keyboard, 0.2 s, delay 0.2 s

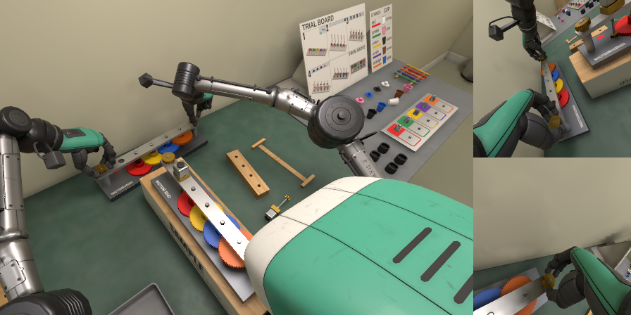R -88 528 614, 0 100 0, 12 0 99, 21, tips 6 28 124, 26 63 125, 5 66 125, -10 43 56, -22 42 51. L -295 530 410, 0 100 0, -60 1 -80, 20, tips 26 -29 124, 25 -67 126, 4 -61 124, -10 -42 56, -22 -41 51. Base. Camera 621, 6 75 66, 100 -8 0

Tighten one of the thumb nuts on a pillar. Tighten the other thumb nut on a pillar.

R> z21 thumb 5 -5 1 index -1 7 1 middle 1 4 0 ring 0 -1 3 little 0 -1 3 L> z21 thumb -6 5 1 index -1 -2 0 middle 2 -9 1 ring 0 1 5 little 0 2 4
